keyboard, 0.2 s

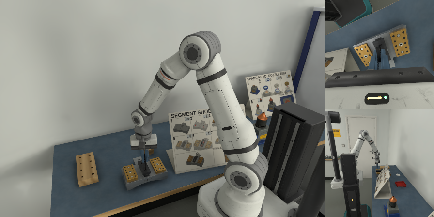R -82 670 766, 1 100 1, -100 1 -10, 5. Base. Camera 806, 0 47 88, 100 0 0

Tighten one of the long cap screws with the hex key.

> f4 w2 x5
